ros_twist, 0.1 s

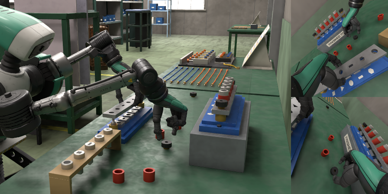R 713 -84 46, -1 0 -100, 53 85 -1, 27, tips 15 18 124, 15 76 125, 6 43 74, -10 41 66, -22 39 59. L 541 76 86, 0 -3 -100, -100 5 0, 38, tips 14 -21 124, 23 -74 126, 6 -74 126, -10 -43 56, -22 -41 51. Base. Camera 913 -1015 410, -26 93 -26, 96 28 0

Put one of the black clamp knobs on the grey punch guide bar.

right_twist: {linear: {x: 0.000, y: 0.000, z: 0.000}, angular: {x: 0.00, y: 0.00, z: 0.00}}
right_gripper: {position: 0.027}
right_thumb: {thumb_x: 0.000, thumb_y: 0.000, thumb_z: 0.000}
right_index: {index_x: 0.000, index_y: 0.000, index_z: 0.000}
right_middle: {middle_x: 0.000, middle_y: 0.000, middle_z: 0.000}
right_ring: {ring_x: 0.000, ring_y: 0.000, ring_z: 0.000}
right_little: {little_x: 0.000, little_y: 0.000, little_z: 0.000}
left_twist: {linear: {x: -0.001, y: 0.000, z: -0.025}, angular: {x: 0.00, y: 0.00, z: 0.00}}
left_gripper: {position: 0.023}
left_thumb: {thumb_x: 0.000, thumb_y: 0.000, thumb_z: 0.000}
left_index: {index_x: 0.000, index_y: 0.000, index_z: 0.000}
left_middle: {middle_x: 0.000, middle_y: 0.000, middle_z: 0.000}
left_ring: {ring_x: 0.000, ring_y: 0.000, ring_z: 0.000}
left_little: {little_x: 0.000, little_y: 0.000, little_z: 0.000}
cmd_vel: {linear: {x: 0.000, y: 0.000}, angular: {z: 0.00}}
